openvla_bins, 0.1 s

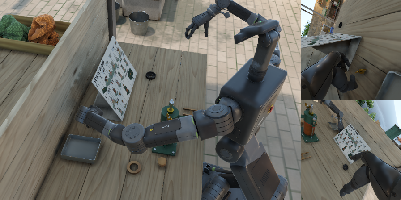R 260 -358 1636, -14 72 68, -94 13 -32, 96, tips 15 -12 123, 24 103 125, 7 106 125, -10 40 66, -21 39 60. L -297 116 1535, -35 51 79, -54 58 -61, 17, tips 17 -25 106, 17 -69 108, 6 -43 75, -10 -40 66, -21 -39 59. Base. Camera 2000, 6 -70 -71

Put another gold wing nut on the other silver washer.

128 128 128 128 128 128 255 128 128 128 128 128 128 128 128 128 128 128 128 128 128 128 126 133 132 128 129 129 44 128 128 128 128 128 128 128 128 128 128 128 128 128 128 128 128 128 128
